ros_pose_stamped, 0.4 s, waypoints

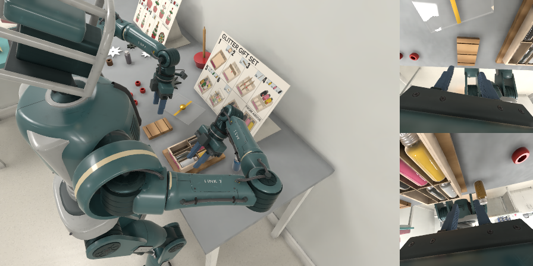R 296 -78 89, -69 0 -72, 0 -100 0, 35. L 289 193 127, -34 -3 -94, -15 -99 9, 56. Base. Camera 55 -528 868, 32 54 -78, 86 -51 0
right_pose: {position: {x: 0.2958, y: -0.0779, z: 0.0886}, orientation: {x: -0.928, y: -0.001, z: 0.373, w: 0.001}}
right_gripper: {position: 0.0354}
left_pose: {position: {x: 0.2889, y: 0.1929, z: 0.1273}, orientation: {x: 0.982, y: -0.080, z: -0.169, w: 0.031}}
left_gripper: {position: 0.0563}
base: {forward: 0.0000, left: 0.0000, turn_left: 0.000}

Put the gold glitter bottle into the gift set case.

right_pose: {position: {x: 0.2963, y: -0.2007, z: 0.1284}, orientation: {x: -0.972, y: -0.002, z: 0.233, w: -0.001}}
left_pose: {position: {x: 0.2794, y: 0.1202, z: 0.1183}, orientation: {x: 0.961, y: -0.254, z: -0.060, w: 0.096}}
base: {forward: -0.0001, left: 0.0002, turn_left: 0.000}
